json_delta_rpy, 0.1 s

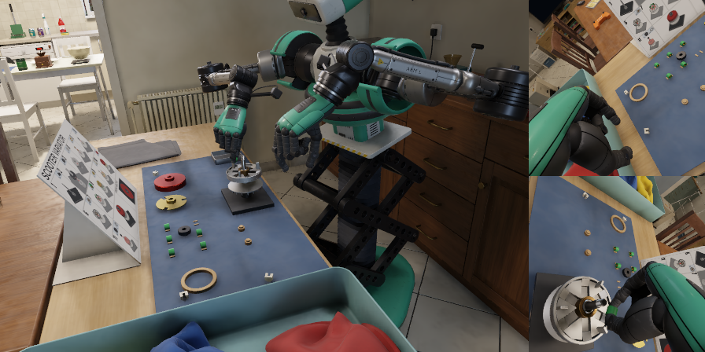R 444 -11 149, 8 -12 -99, 74 68 -3, 2, tips 15 35 124, 16 58 125, 6 45 63, -10 42 56, -22 42 51. L 489 343 258, 0 0 -100, -94 34 0, 20, tips 15 -22 124, 15 -71 125, 6 -43 74, -10 -40 66, -21 -39 60. Base. Camera 913 921 572, -47 -78 -43, -84 54 -6

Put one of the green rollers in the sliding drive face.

{"right": {"position": {"x": 0.0, "y": 0.0, "z": -2.6}, "rotation": {"roll": 0.0, "pitch": 0.2, "yaw": -0.2}, "grip": 0.00}}
